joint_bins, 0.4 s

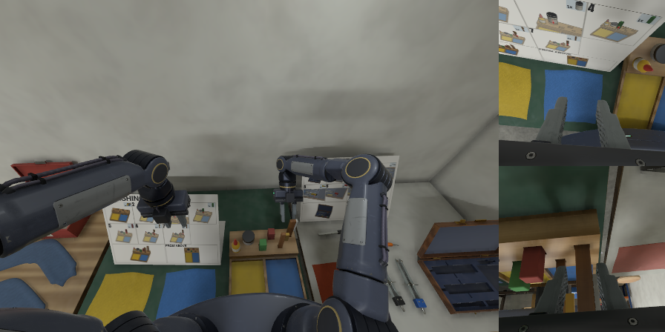R joints 16 66 25 71 -33 94 -154, 438 -192 112, -67 2 -74, -3 -100 0, 33. L joints -34 4 -19 118 -20 64 24, 340 185 311, 0 -1 -100, 0 -100 1, 33. Torso joints 596. Base. Camera 54 -6 813, 70 -5 -71, -7 -100 0

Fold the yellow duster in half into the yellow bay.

120 115 133 114 129 140 124 76 128 128 128 128 128 128 128 76 128 128 128 128
